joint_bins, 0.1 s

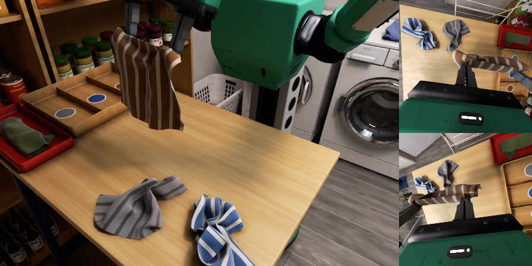R joints 132 33 -100 105 -72 79 -106, 555 -78 337, 38 14 -92, -1 -99 -16, 2. L joints 137 31 -108 104 113 -74 69, 557 81 337, 37 -14 -92, -3 -99 14, 3. Torso joints 554. Base. Camera 995 529 551, -61 -54 -58, -66 75 -1

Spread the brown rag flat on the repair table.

128 128 128 128 128 128 128 0 128 128 128 128 128 128 128 12 128 128 128 128
